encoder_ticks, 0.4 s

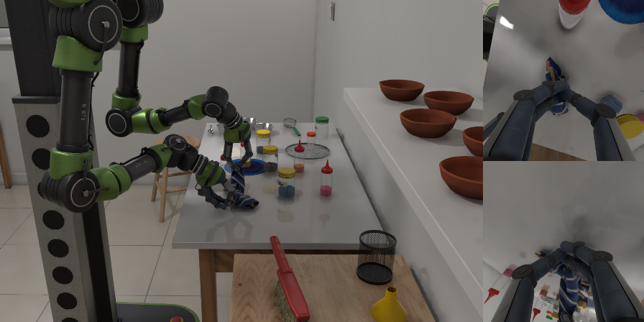R joints -58 -21 115 -52 -62 -93, 353 27 40, 34 25 -91, -93 21 -29, 0, tips 0 -5 144, 12 4 145, -12 4 145. L joints -17 -19 130 -26 -81 -139, 381 178 98, 0 -1 -100, 89 45 0, 0, tips 0 4 142, 12 -3 144, -12 -6 145. Torso joints 618. Base. Camera 507 -1347 728, -7 93 -37, 100 7 -1
1390,1807,3355,1451,1347,992,0,0,-5,144,12,4,145,-12,4,145,1854,1833,3529,1749,1128,466,0,0,4,142,12,-3,144,-12,-6,145,618,0,0,2048

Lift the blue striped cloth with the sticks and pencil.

1390,1807,3356,1451,1347,992,0,0,-2,143,12,1,144,-12,2,145,1854,1833,3529,1749,1128,466,0,0,-1,140,12,0,143,-12,1,142,618,0,0,2048
